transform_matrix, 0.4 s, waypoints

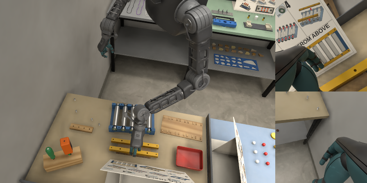R 270 -231 184, -43 0 -90, 90 -1 -43, 23, tips 15 20 124, 15 73 126, 6 43 74, -10 40 66. L 428 417 78, 0 0 -100, -60 -80 0, 61, tips 15 -9 124, 23 -84 125, 6 -85 125, -10 -40 66. Base. Camera 727 845 1211, -35 -52 -78, -87 50 6
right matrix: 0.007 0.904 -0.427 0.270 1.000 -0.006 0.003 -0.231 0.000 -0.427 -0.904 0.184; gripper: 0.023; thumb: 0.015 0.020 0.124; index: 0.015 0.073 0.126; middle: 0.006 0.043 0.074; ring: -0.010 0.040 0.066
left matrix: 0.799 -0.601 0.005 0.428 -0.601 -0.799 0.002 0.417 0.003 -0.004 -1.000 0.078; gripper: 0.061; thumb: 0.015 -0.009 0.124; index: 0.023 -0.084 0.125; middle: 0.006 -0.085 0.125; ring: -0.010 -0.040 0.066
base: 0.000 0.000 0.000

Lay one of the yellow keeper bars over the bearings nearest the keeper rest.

right middle: 0.006 0.043 0.075
left matrix: 0.794 -0.608 0.026 0.428 -0.608 -0.793 0.039 0.418 -0.003 -0.047 -0.999 0.048; gripper: 0.033; thumb: 0.015 -0.024 0.124; index: 0.023 -0.071 0.125; middle: 0.006 -0.072 0.125; ring: -0.010 -0.041 0.066
